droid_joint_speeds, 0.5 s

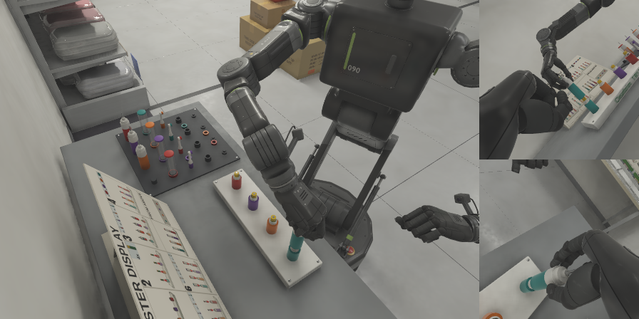R joints 78 9 -69 63 93 -71 -43, 537 65 156, 0 0 -100, 0 100 0, 23, tips 14 26 124, 23 63 125, 6 64 125, -10 43 56, -22 42 51. L joints 13 82 -51 110 29 38 19, 388 250 117, 55 -57 -61, -25 58 -77, 0, tips 35 -65 102, 21 -42 64, 6 -40 64, -10 -38 59, -22 -37 55. Torso joints 279. Base. Camera 916 159 741, -57 -40 -72, -59 80 2

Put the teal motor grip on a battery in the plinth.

[-0.03, 0.00, -0.01, 0.00, -0.03, 0.02, -0.01, 0.92, 0.003, 0.000, 0.000, 0.000, 0.000, 0.000, 0.000, 0.000, 0.000, 0.000, 0.000, 0.000, 0.000, 0.000, 0.000, 0.00, 0.00, 0.00, 0.00, 0.00, 0.00, 0.00, 1.00, 0.000, 0.000, 0.000, 0.000, 0.000, 0.000, 0.000, 0.000, 0.000, 0.000, 0.000, 0.000, 0.000, 0.000, 0.000, 0.000, 0.000, 0.000, 0.000]
